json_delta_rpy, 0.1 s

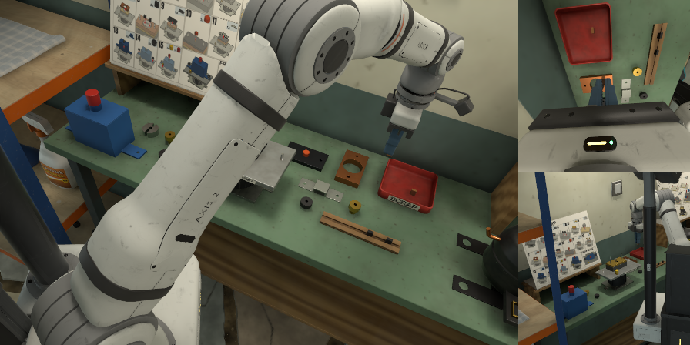R 570 373 129, -1 0 -100, -49 -87 1, 5. Base. Camera 206 -188 648, 11 68 -72, 99 -8 8

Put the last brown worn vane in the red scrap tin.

{"arm": {"position": {"x": 15.0, "y": -2.0, "z": -15.3}, "grip": 0.00}}
